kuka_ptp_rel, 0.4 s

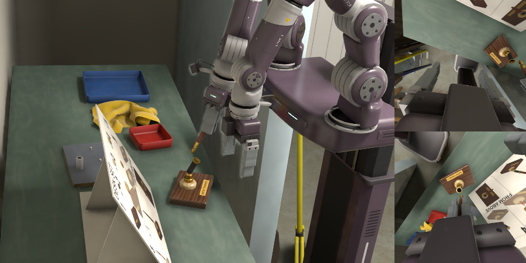R joints -38 19 16 121 -27 20 -70, 348 -9 1062, 17 -7 -98, 72 69 8, 11. L joints -3 11 23 122 0 24 3, 352 173 1068, 0 0 -100, 0 -100 0, 94. Torso joints 834. Base. Camera 1005 1367 1847, -37 -81 -46, -92 37 8

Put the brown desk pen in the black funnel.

R: PTP_REL {A1 -2.81, A2 0.09, A3 0.34, A4 0.59, A5 -1.20, A6 -0.17, A7 -1.99}
R: GRIP(0.3)
